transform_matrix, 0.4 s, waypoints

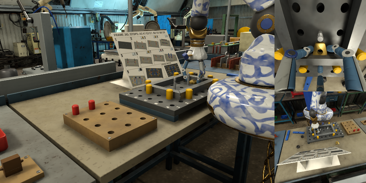R 182 -328 56, 0 0 -100, 27 -96 0, 61, tips 0 -29 147, 26 13 146, -50 29 146. Base. Camera 432 638 298, 2 -96 -29, -100 -1 -2
matrix: 0.964 0.265 0.000 0.182 0.265 -0.964 0.004 -0.328 0.001 -0.004 -1.000 0.056; gripper: 0.061; thumb: 0.000 -0.029 0.147; index: 0.026 0.013 0.146; middle: -0.050 0.029 0.146
base: 0.000 0.000 0.000

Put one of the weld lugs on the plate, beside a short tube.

matrix: 0.964 0.265 -0.001 0.182 0.265 -0.964 0.004 -0.328 0.000 -0.004 -1.000 0.056; gripper: 0.071; thumb: 0.000 -0.038 0.147; index: 0.033 0.018 0.146
